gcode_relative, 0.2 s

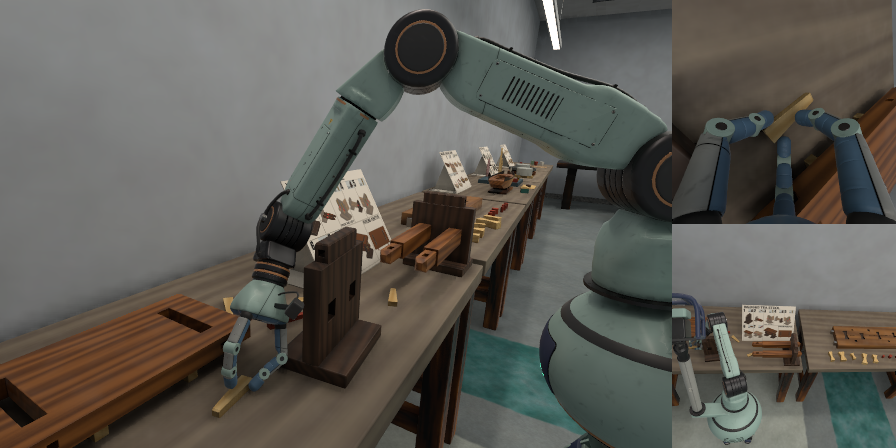R 462 334 21, -12 56 -82, 77 57 28, 31, tips 0 -22 146, 20 12 147, -21 12 146. Base. Camera 82 691 399, 51 -83 -25, -85 -53 4

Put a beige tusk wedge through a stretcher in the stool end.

G91 G1 X0.0 Y0.0 Z0.0 A0.0 B0.0 C0.0 S21.9
M100 (thumb) 0.0 -5.4 0.0
M100 (index) 4.5 3.0 -0.8
M100 (middle) -4.7 3.0 -0.9
